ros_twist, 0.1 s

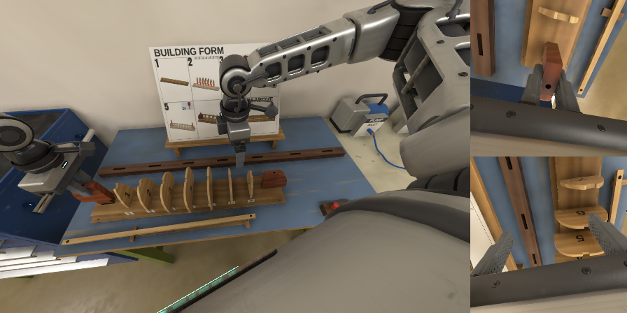R 387 -163 156, 0 0 -100, -97 23 -1, 104. L 459 246 115, 0 0 -100, -95 32 0, 18. Base. Head -25 52. Camera 108 -32 504, 56 -26 -78, -43 -91 0

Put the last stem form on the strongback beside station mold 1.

right_twist: {linear: {x: 0.000, y: 0.000, z: 0.000}, angular: {x: 0.00, y: 0.00, z: 0.00}}
right_gripper: {position: 0.104}
left_twist: {linear: {x: 0.000, y: 0.000, z: -0.021}, angular: {x: 0.00, y: 0.00, z: 0.00}}
left_gripper: {position: 0.000}
cmd_vel: {linear: {x: 0.000, y: 0.000}, angular: {z: 0.00}}
head: {pan: 0.00, tilt: 0.00}
